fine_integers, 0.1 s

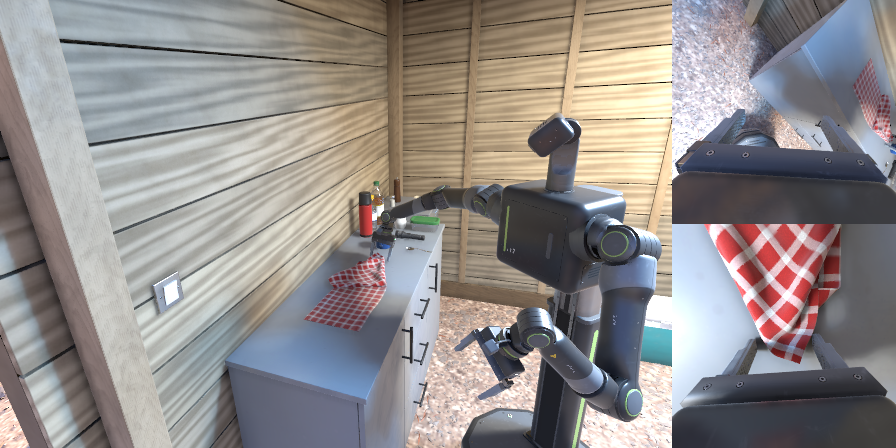R 243 -786 24, 26 0 -97, 68 -71 18, 80. L 496 177 159, 33 -49 -81, -9 -86 49, 110. Camera 1047 769 830, -33 -88 -34, -93 37 -6
24282,-78598,2403,27902,11535,3700,7995,49609,17652,15947,25737,44,4669,11000

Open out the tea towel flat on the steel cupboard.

23990,-79427,5745,28022,11274,3668,7996,49612,17606,15970,25733,34,4674,11000
